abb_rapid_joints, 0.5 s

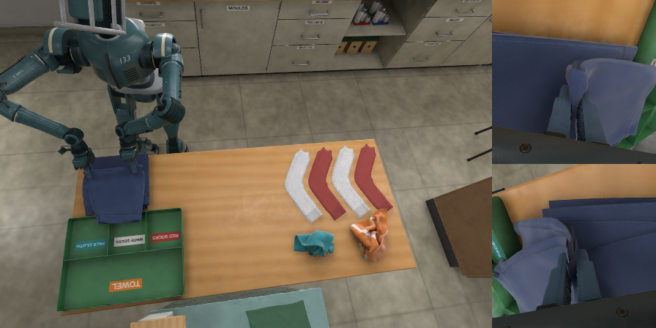R joints 96 40 -124 114 -136 55 0, 490 -157 71, 52 5 -85, -85 -9 -52, 8. L joints 100 9 -129 111 -132 67 35, 459 43 70, 58 6 -81, 81 8 59, 8. Torso joints 411. Base. Camera 941 467 1323, -38 8 -92, 2 100 8
T_ROB_R: MoveAbsJ [95.7,39.7,-124.4,114.3,-136.3,54.6,0.4], vmax, fine, tool0;
T_ROB_R: g_MoveTo 8.1;
T_ROB_L: MoveAbsJ [99.9,9.3,-129.3,110.7,-131.8,67.3,34.9], vmax, fine, tool0;
T_ROB_L: g_MoveTo 8.5;
Set_torso [411.3];
Set_base [0.0,0.0,0.0];

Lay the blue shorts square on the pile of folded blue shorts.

T_ROB_R: MoveAbsJ [91.7,43.6,-125.0,123.0,-149.7,60.2,8.6], vmax, fine, tool0;
T_ROB_R: g_MoveTo 4.6;
T_ROB_L: MoveAbsJ [97.0,6.1,-130.8,117.1,-139.6,77.1,45.3], vmax, fine, tool0;
T_ROB_L: g_MoveTo 4.6;
Set_base [0.2,0.0,0.0];
